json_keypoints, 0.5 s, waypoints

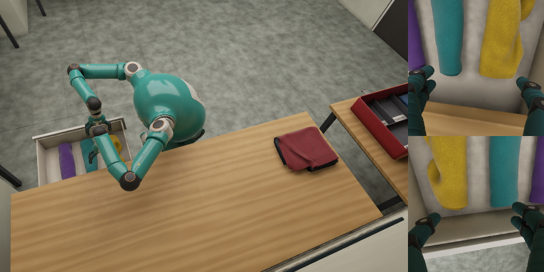R 411 -35 794, 14 -1 -99, 98 -11 14, 106, tips 0 -62 145, 12 60 147, -12 61 146. L 435 159 793, 15 -1 -99, -98 12 -15, 122, tips 0 70 146, 12 -69 147, -12 -69 147. Base. Camera 336 993 2130, -31 -46 -83, -89 44 8
{"right": {"points": [394.9, -33.7, 912.7, 349.6, -27.7, 785.2, 473.2, -42.1, 802.5], "thumb": [0.0, -62.1, 145.4], "index": [11.5, 60.5, 146.6], "middle": [-11.5, 60.8, 146.4]}, "left": {"points": [416.8, 160.3, 912.1, 364.9, 167.3, 782.9, 504.3, 150.9, 804.0], "thumb": [0.0, 70.0, 145.7], "index": [11.5, -68.9, 146.7], "middle": [-11.5, -69.1, 146.5]}, "base": [0.0, 0.0, 0.000]}

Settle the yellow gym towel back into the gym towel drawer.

{"right": {"points": [368.2, -32.1, 827.1, 309.2, -24.3, 705.4, 434.1, -39.2, 708.9], "thumb": [0.0, -62.2, 145.3], "index": [11.5, 60.4, 146.6], "middle": [-11.5, 60.5, 146.3]}, "left": {"points": [390.3, 163.1, 826.9, 324.6, 171.4, 704.4, 465.0, 154.9, 709.7], "thumb": [0.0, 69.9, 145.7], "index": [11.5, -68.8, 146.7], "middle": [-11.5, -68.7, 146.4]}, "base": [-0.2, 0.1, 0.000]}
